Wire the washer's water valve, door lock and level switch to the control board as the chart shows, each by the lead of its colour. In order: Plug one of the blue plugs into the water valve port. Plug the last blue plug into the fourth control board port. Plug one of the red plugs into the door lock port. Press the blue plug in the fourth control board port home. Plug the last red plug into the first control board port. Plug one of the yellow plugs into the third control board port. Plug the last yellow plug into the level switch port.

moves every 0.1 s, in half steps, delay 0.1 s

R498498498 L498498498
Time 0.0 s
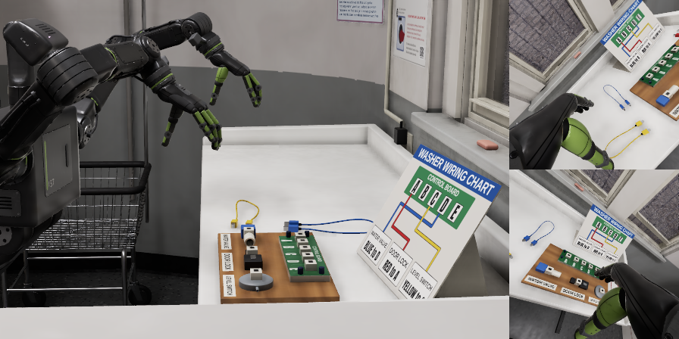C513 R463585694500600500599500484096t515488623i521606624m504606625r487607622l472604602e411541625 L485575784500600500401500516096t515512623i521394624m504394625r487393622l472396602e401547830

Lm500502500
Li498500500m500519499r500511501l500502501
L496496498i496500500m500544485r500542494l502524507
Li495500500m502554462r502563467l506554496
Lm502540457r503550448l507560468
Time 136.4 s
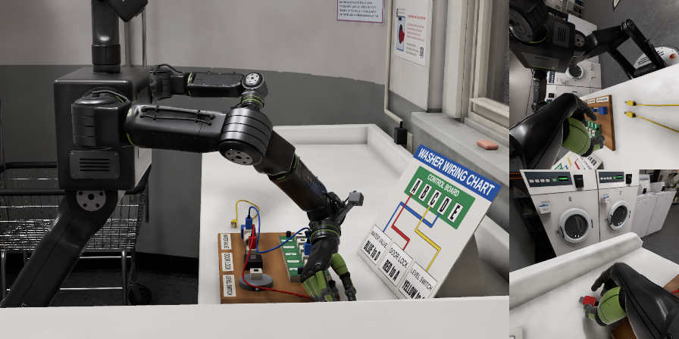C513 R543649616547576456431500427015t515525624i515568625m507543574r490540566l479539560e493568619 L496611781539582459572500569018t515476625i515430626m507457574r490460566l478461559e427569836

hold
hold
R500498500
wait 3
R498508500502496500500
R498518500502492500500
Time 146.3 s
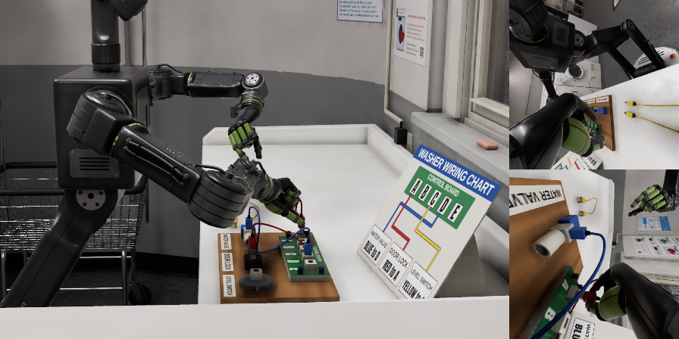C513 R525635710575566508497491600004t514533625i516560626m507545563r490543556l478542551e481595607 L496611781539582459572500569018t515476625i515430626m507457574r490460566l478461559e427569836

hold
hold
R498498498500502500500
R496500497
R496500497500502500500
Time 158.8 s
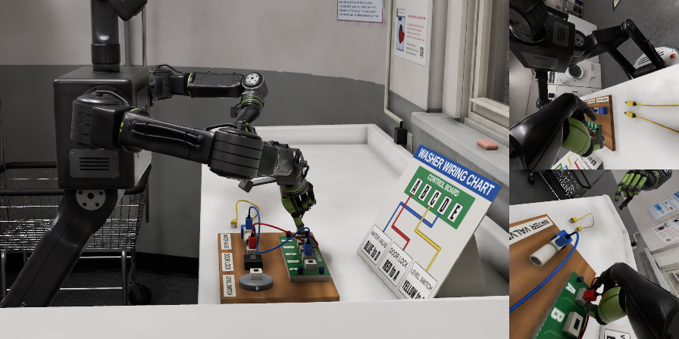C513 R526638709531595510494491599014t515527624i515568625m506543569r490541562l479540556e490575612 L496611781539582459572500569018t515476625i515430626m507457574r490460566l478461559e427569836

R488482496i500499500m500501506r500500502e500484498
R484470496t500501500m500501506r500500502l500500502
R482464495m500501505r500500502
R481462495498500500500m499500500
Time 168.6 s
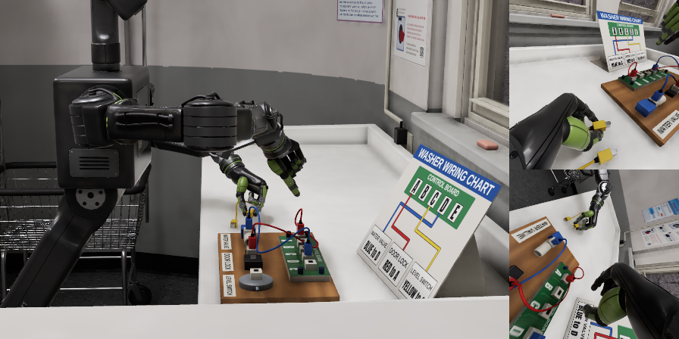C513 R522611693551586503499497600017t515524625i516569626m506544574r490540566l478539560e478559595 L496644767492576436401504516003t516465624i516439626m507456563r490459557l479459552e405599827

R517494470510516487500 L502444484493526477500
R515494470510518487500 L504452484494526475500t501488496i502513496
R515496468510518487500 L504458484494526475500t501489496i502511496
R513494468510516487500 L506460485494526475500
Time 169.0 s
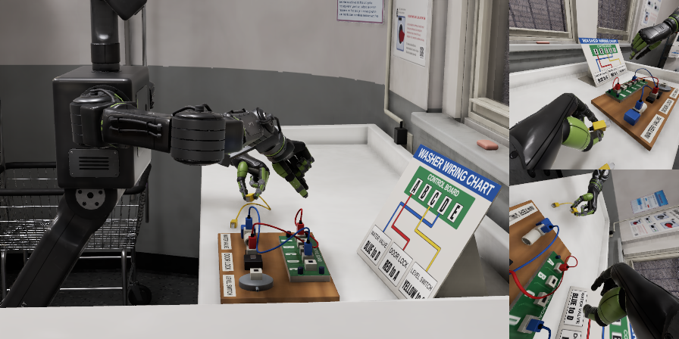C513 R527610686558581503511489599017t515524625i516569626m506544574r490540566l478539560e474564589 L496633764493575434408521533003t516465624i516440625m507455563r490457556l478458551e406603826

R511494469510516487500 L507464481494526475500t501489497
R509496469510518487500 L508466475494526475500
R507498469510518487500 L506468475494526475500e535520493
R506496471510518485500 L505470477496526475500
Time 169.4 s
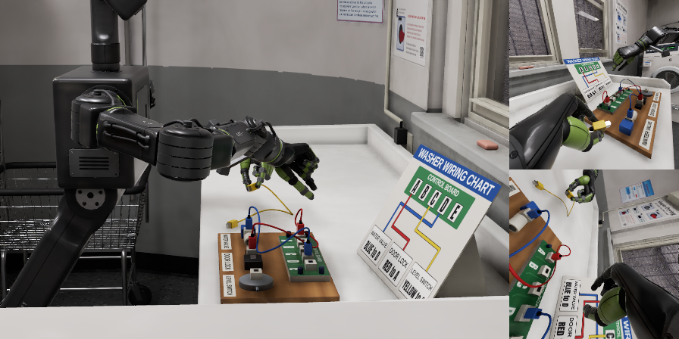C513 R530609680566576501522480595017t515524625i516569626m506544574r490540566l478539560e468570585 L498625760494573432422539549004t516466624i516440625m507455563r490457556l478458551e411608823

R506496471510516485500 L505472477496524475500
R506498471510516487500 L507472477494524475500
R506500471510518487500 L510474475494526475500
R506500473510518487500 L510476475496526475500
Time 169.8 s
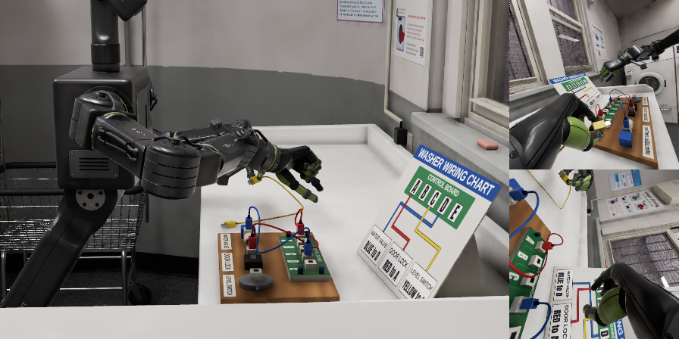C513 R532608673572569498531470590017t515524625i516569626m506544574r490540566l478539560e462576582 L500619755495572431441554560004t516466624i516440625m507455563r490457556l478458551e419613821

R504500474510516487500 L508480473496524475500
R502502474510516487500 L506482473496524473500
R502504472510518487500 L506482473496524473500
R502502472510518487500 L508482473496524473500
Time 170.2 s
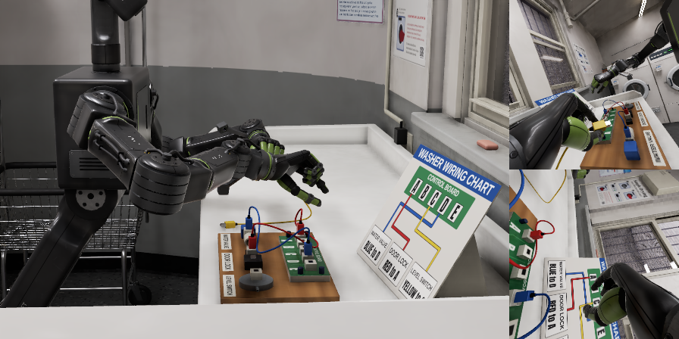C513 R534608668578562493539460583017t515524625i516569626m506544574r490540566l478539560e458582580 L502615750495571429465565567004t516466624i516440625m507455563r490457556l478458551e429618817

R500502474510518487500 L508484473494524473500
R500502476510518487500e486518498 L508484473494524473500
R500504476510516487500 L508484471496524473500
R500506474510516487500 L511486469496524473500
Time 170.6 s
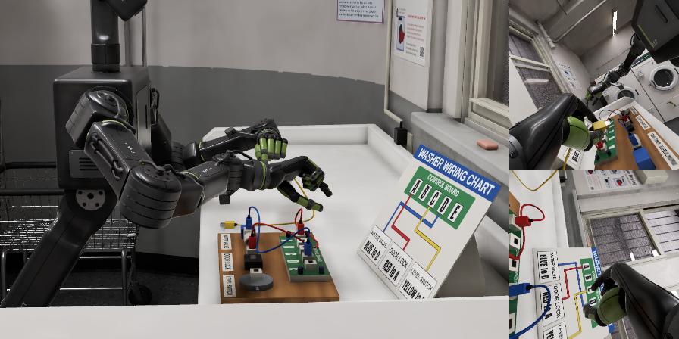C513 R534609662582556487546450574017t515524625i516569626m506544574r490540566l478539560e454587579 L505612744496569427491572569004t517466625i516440625m507455563r490457556l478458551e439621811

R500508472510518487500 L511488469496524473500
R500508474510518487500 L509486469496524473500
R498506475510518487500 L509488469496522473500
R495508477510518487500 L511490469496522473500
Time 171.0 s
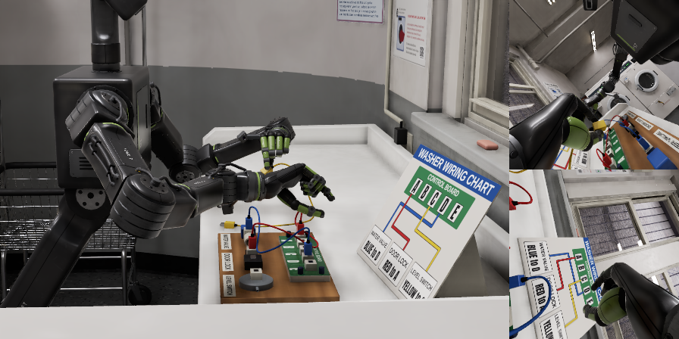C513 R535611656585550481549441563017t515524625i516569626m506544574r490540566l478539560e451592579 L507609737497567426518573566004t517466625i516440625m507455563r490457556l478458551e450622804

R493510479510518487500 L511490467498522471500
R493510479510516487500 L511492465498522471500
R493510479508516487500 L511494465496522473500
R491512480508518487500 L513494466496524473500
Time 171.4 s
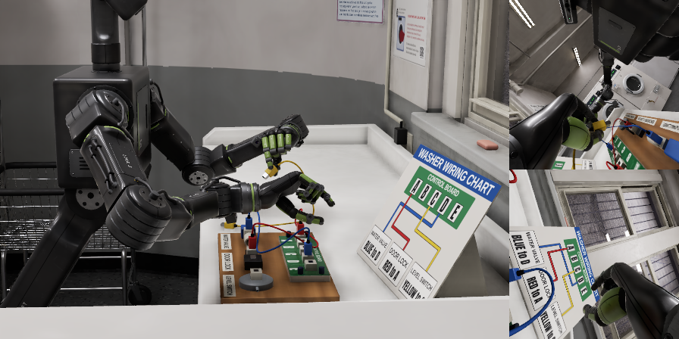C513 R534613650586544474551431552017t515524625i516569626m506544574r490540566l478539560e449597581 L510608730498566425543568559004t517466625i516440625m507455563r490457556l478458551e460622797

R488518482510518487500e500526512 L513496464496524471500
R486520486510516487500 L513496464496522471500
R487518490507512491500 L511498463496520471500
R489512494505508495500 L511498463498520471500
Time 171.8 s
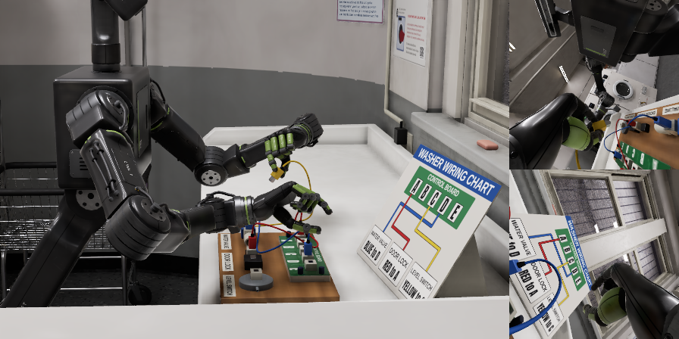C513 R532616646586538466550423541017t515524625i516569626m506544574r490540566l478539560e448602583 L514607722498564423566558547004t517466625i516440625m507455563r490457556l478458551e469620788

R494506497 L507498477499514482500
R498502500500502498500 L501498492
hold
R498496502
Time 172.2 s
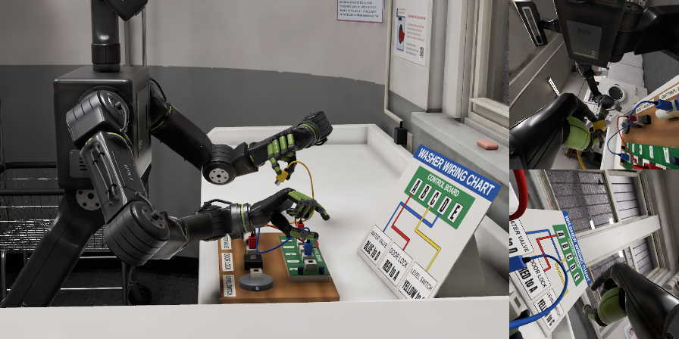C513 R531618645586536463549421537017t515524625i516569626m506544574r490540566l478539560e447604584 L516607716499563423578549539004t517466625i516440625m507455563r490457556l478458551e474617783

hold
hold
R498496502 L500498502
hold
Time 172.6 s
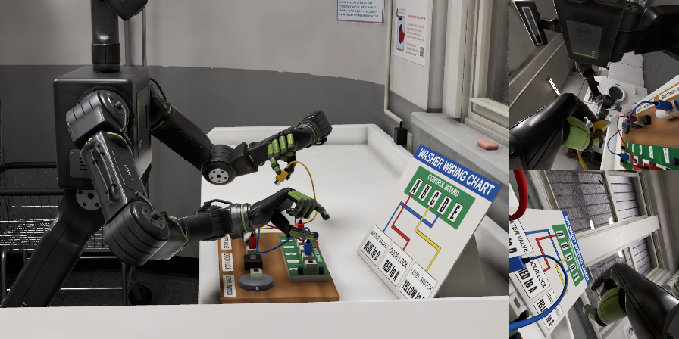C513 R531618645586536463549421537017t515524625i516569626m506544574r490540566l478539560e447604584 L515607717499563423578549540004t517466625i516440625m507455563r490457556l478458551e474617783

hold
L497498504
hold
R498498502
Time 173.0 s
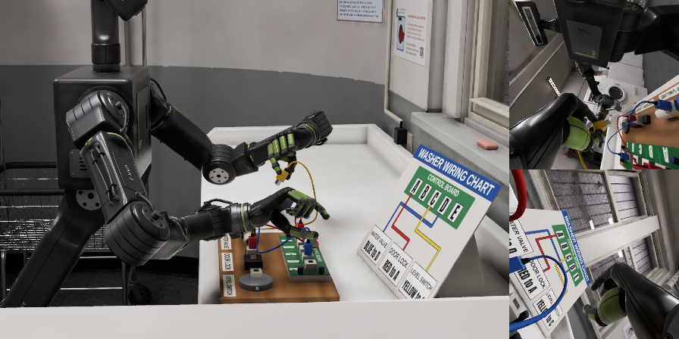C513 R531618645586536463549421537017t515524625i516569626m506544574r490540566l478539560e447604584 L516607717499563423577549540004t517466625i516440625m507455563r490457556l478458551e474617784

L498498500
L501500492500502498500
L507500481499502496500
L513502468499504494500
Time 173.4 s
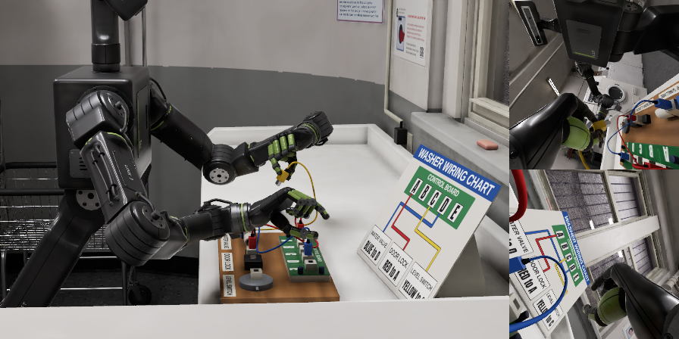C513 R531618645586536463549421537017t515524625i516569626m506544574r490540566l478539560e448604584 L516607716499563423578549539004t517466625i516440625m507455563r490457556l478458551e475617783

L515506456499508490500
L515508450500510486500
L515512450498510484500
L517514452498512484500e526478472
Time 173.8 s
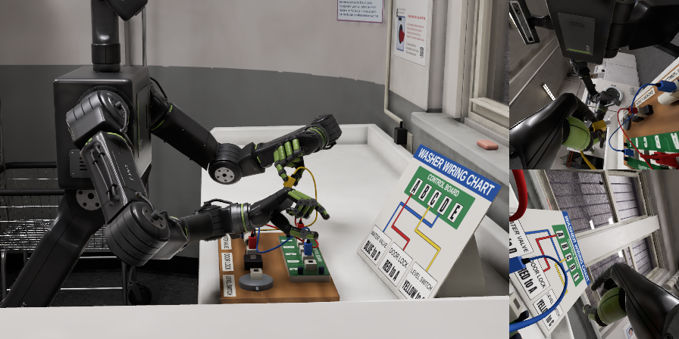C513 R531618645586536463549421537017t515524625i516569626m506544574r490540566l478539560e448604584 L520609706500563422584542534004t517466625i516440625m507455563r490457556l478458551e479615776

L517518456499512482500e527470482
L516522458497512479500t500487496i502511497e525468481
L514526458497514479500t500485495i502514495e524470477
L512530461499514480500t500488496i502512496e524472477
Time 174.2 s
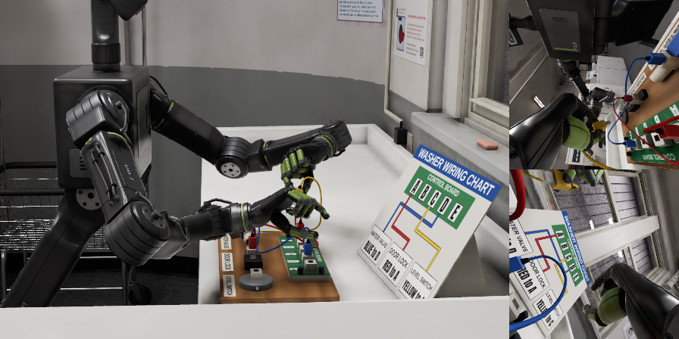C513 R531618645586536463549421537017t515524625i516569626m506544574r490540566l478539560e447604584 L524614696501561421592531525004t517466624i516440625m507455563r490457556l478458551e485610771

L511534465499514480500e519474479
L510538471497514481500i502511496e517476480
L509544479498512484500i501512496
L506548487498510484500i501511497e507490481
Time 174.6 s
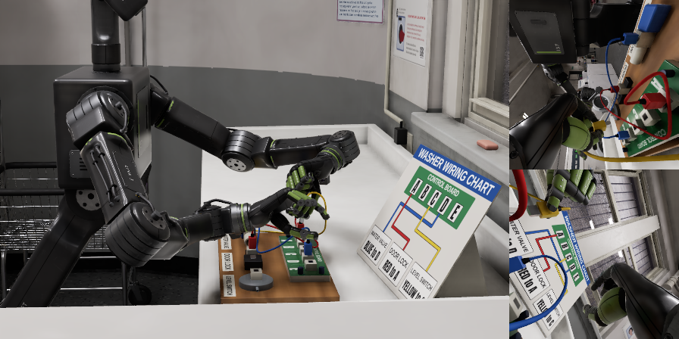C513 R531618645586536463549421537017t515524625i516569626m506544574r490540566l478539560e447605584 L527622688500560420597518514004t516466624i516440625m507455563r490457556l478458551e489604766

L503550490498508486500
L501540496499504492500i502512496
L498528498501502496500t500489497i502512496
L498512500
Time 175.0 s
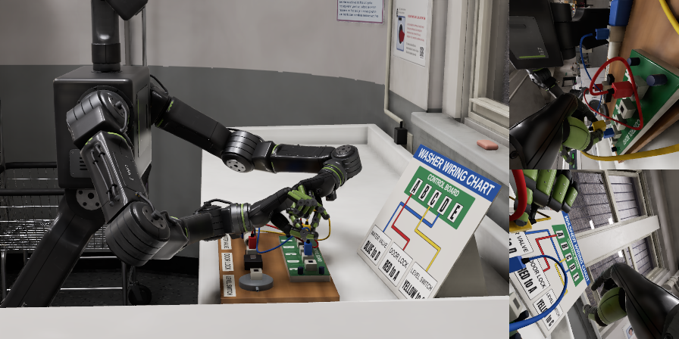C513 R531618645586536463549421537017t515524625i516569626m506544574r490540566l478539560e447604584 L528632686501559420599510509003t516465624i516440625m507455563r490457556l478458551e489604762

hold
L495498503i502511496
hold
hold
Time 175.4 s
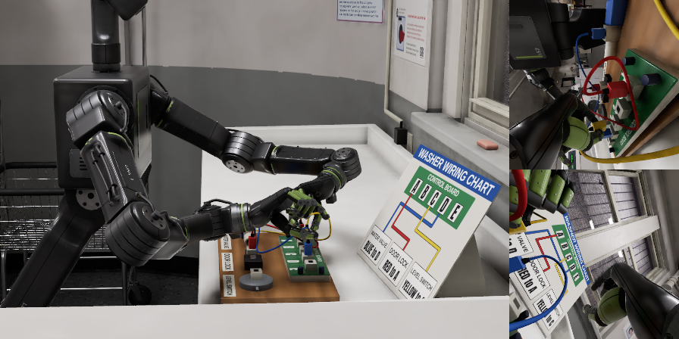C513 R531618645586536463549421537017t515524625i516569626m506544574r490540566l478539560e447604584 L528633686501560420599510509004t516466625i516440625m507455563r490457556l478458551e489604762

L498498502500502498500
L497500504501504496500
L497500504501506496500
L497500506501508496500
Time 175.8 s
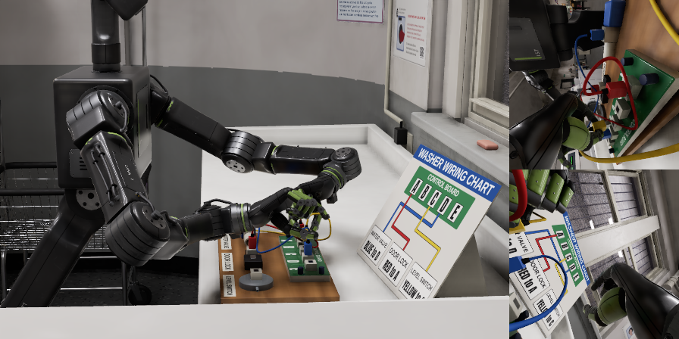C513 R531618645586536463549421537017t515524625i516569626m506544574r490540566l478539560e447604584 L528633686501560420599508507004t516466625i516440625m507455563r490457556l478458551e489604762

L495498503501510494500
L495500503503508494500
L495500503503506496500
L497500504501504496500
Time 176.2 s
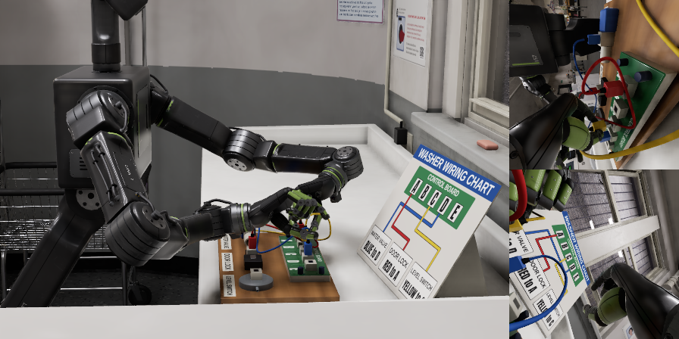C513 R531618645586536463549421537017t515524625i516569626m506544574r490540566l478539560e447604584 L527634687498561421600505501004t516466625i516440625m507455563r490457556l478458551e490603760

L498498502
hold
hold
L498498500
L500500500
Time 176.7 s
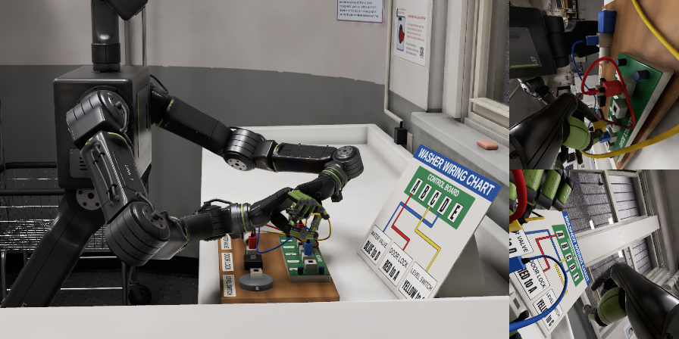C513 R531618645586536463549421537017t515524625i516569626m506544574r490540566l478539560e447604584 L527634687498561421600503500004t516466625i516440625m507455563r490457556l478458551e490602760

hold
hold
hold
L500500502
hold
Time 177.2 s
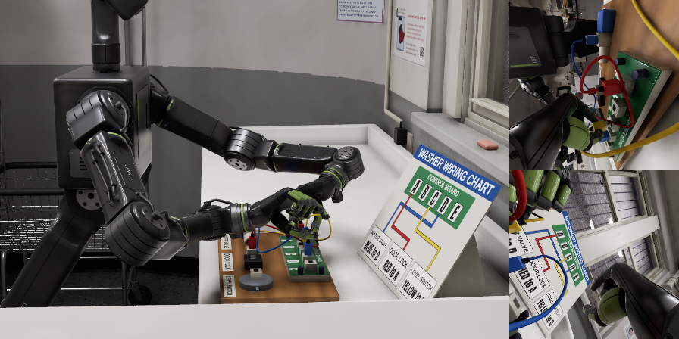C513 R531618645586536463549421537017t515524625i516569626m506544574r490540566l478539560e447604584 L528634686498561421600503500004t516466625i516440625m507455563r490457556l478458551e491602759

L498502502
L497504504
L497506504
L498506502
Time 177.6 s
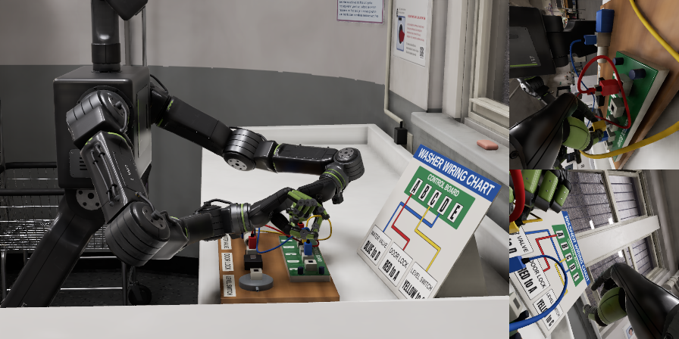C513 R531618645586536463549421537017t515524625i516569626m506544574r490540566l478539560e447604584 L528635686498561421600503500004t516466625i516440625m507455563r490457556l478458551e491602759

Lt501488496i502513496
Lt502485495i503515495
Lt502483494i503518494
Lt502481493i503520492
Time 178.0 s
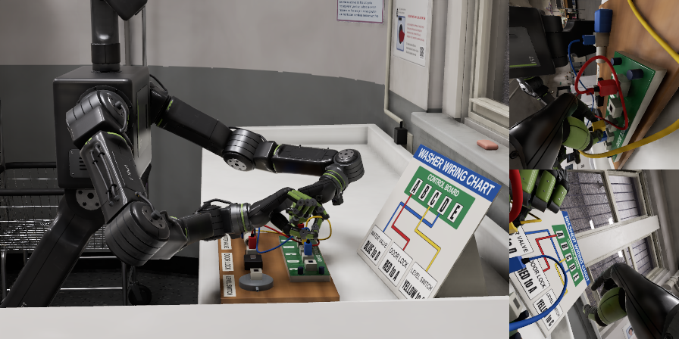C513 R531618645586536463549421537017t515524625i516569626m506544574r490540566l478539560e447604584 L528636686498561421600503500003t516465624i516439625m507455563r490457556l478458551e490602759

Lt503478491i504524490
L498504502t503476490i505525489
L498508502
L497510504
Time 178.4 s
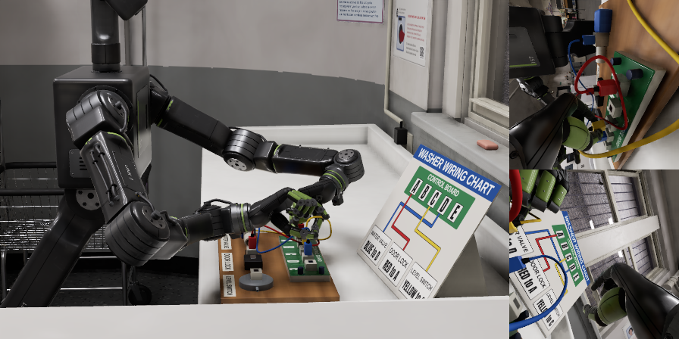C513 R531618645586536463549421537017t515524625i516569626m506544574r490540566l478539560e447604584 L528636686498561421600503500002t516464624i515440625m507455563r490457556l478458551e490602759

L497508504
L497508504
hold
hold
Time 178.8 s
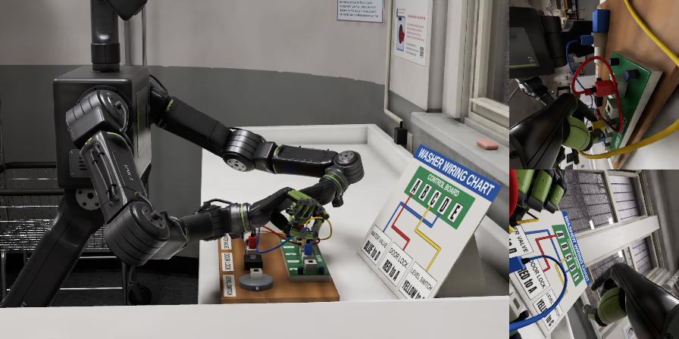C513 R531618645586536463549421537017t515524625i516569626m506544574r490540566l478539560e448604584 L528637687498561421600503500002t515464624i515440625m507455563r490457556l478458551e490603758

L498502502
L498500502
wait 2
Lt503483494i504519493
Lt501494498i501507498
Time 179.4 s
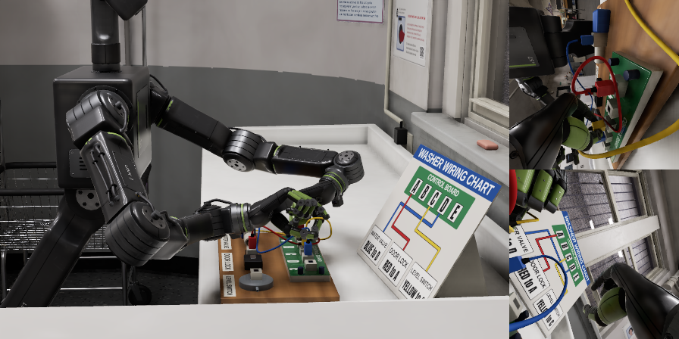C513 R531618645586536463549421537017t515524625i516569626m506544574r490540566l478539560e448604584 L528637686498561421600503500002t516464624i515440625m507455563r490457556l478458551e490603759

Lt500501500i500499500
Lt499503500i498497500
Lt500505500i499495500
Lt500511500i500492500m500501505r500500503l500502504
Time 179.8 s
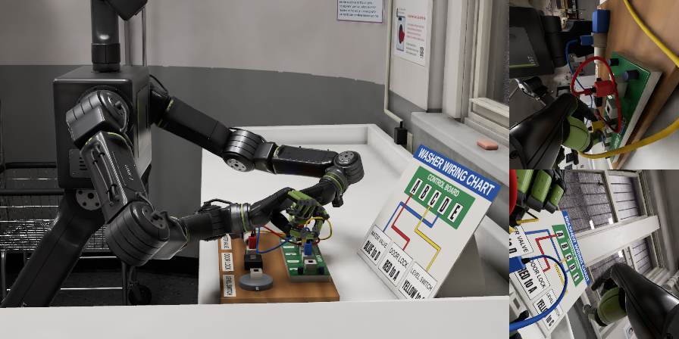C513 R531618645586536463549421537017t515524625i516569626m506544574r490540566l478539560e448604584 L528637687498561421600503500006t515467624i515436626m507455563r490457556l478458551e490603759

Lt500508500i500494500m500501504r500501504l500501503
Li500497500m500501508r500502507l501502506
Lm499500506r500501504l500501503
Li500501500m499500506r500499503l500500503
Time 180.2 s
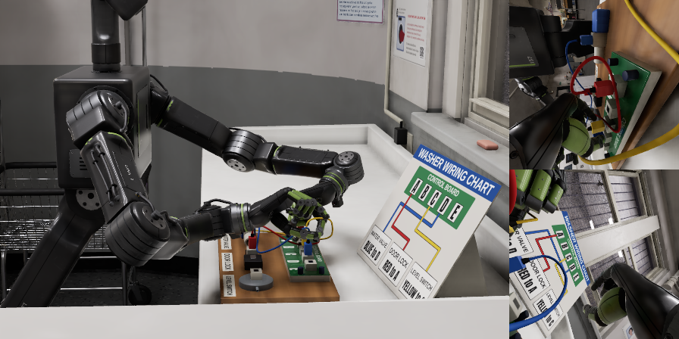C513 R531618645586536463549421537017t515524625i516569626m506544574r490540566l478539560e447604584 L528637686498561421600503500017t515475624i515430626m507457570r490459562l479460556e490603759

Lm500500502r500500502l500500502
Lm500500502
hold
Lr500501501l500500501
Lr500501501
Lr500500501
Lr500500501
hold
L496496499504500501500l501501501
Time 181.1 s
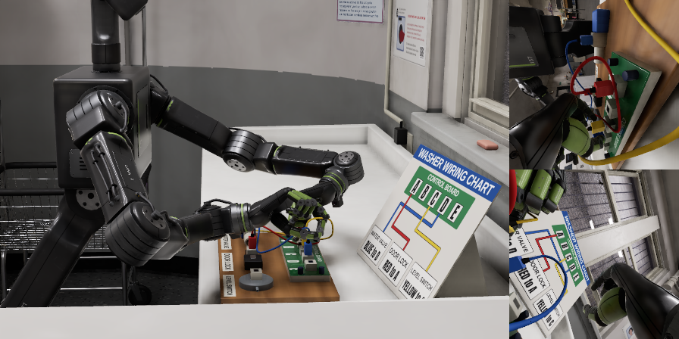C513 R531618645586536463549421537017t515524625i516569626m506544574r490540566l478539560e447604584 L528637687498561421600503500017t515476624i515430626m506457574r490460566l478460559e490603759

L496496497510498499500
L495494495516496498500
L495494493521494497500
L497494493523494497500
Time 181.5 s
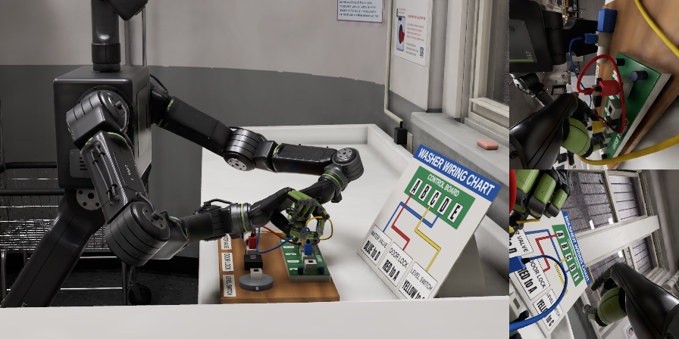C513 R531618645586536463549421537017t515524625i516569626m506544574r490540566l478539560e447604584 L527637686500568427600503502017t515476624i515430626m506457574r490460566l479461560e491602758

L497494493523494497500
L497494492523496497500
L498494490522498499500
L497496492524498500500
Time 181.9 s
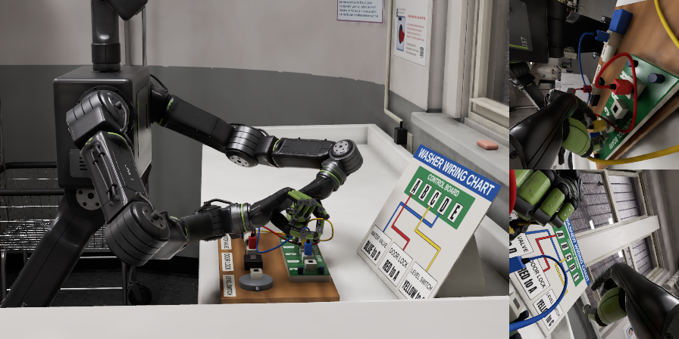C513 R531618645586536463549421537017t515524625i516569626m506544574r490540566l478539560e447604584 L528637684503580440600500506017t515476624i515430626m506457574r490460566l479461560e492599756

L497498493524500500500
L499502494520500501500e511468469
L499506494518500501500
L498506498512500500500m500499501
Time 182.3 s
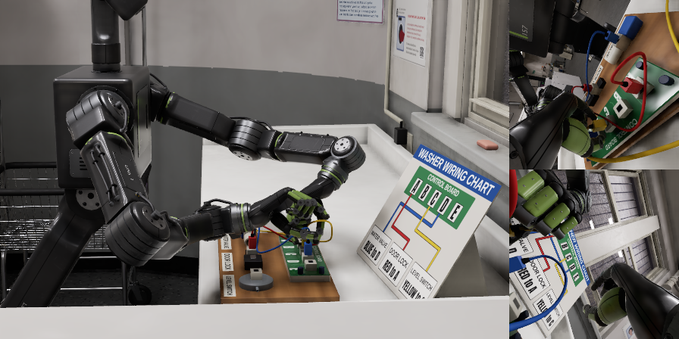C513 R531618645586536463549421537017t515524625i516569626m506544574r490540566l478539560e448604584 L528638683503589455600500506017t515476624i515431626m506457573r490460566l479461560e494592749

L498504502508500501500e504486486
Lm500499502
L499502506502500500500
L497502510502500500500m500500502e503492505
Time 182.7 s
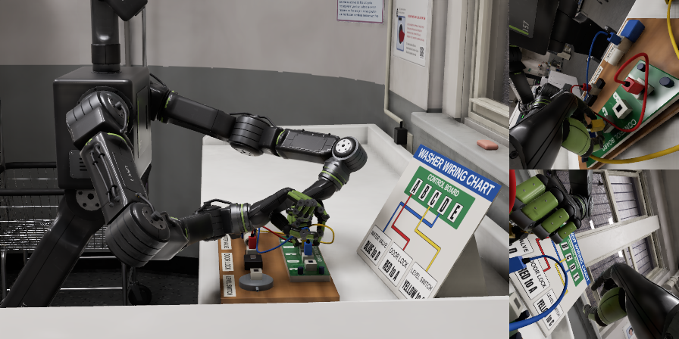C513 R531618645586536463549421537017t515524625i516569626m506544574r490540566l478539560e448605584 L528639683502591458600500506018t515476624i515431626m506456573r490460566l479461560e495591748

L496502514m500500502
L498500516502500500500
L498500514504500501500
L499498510
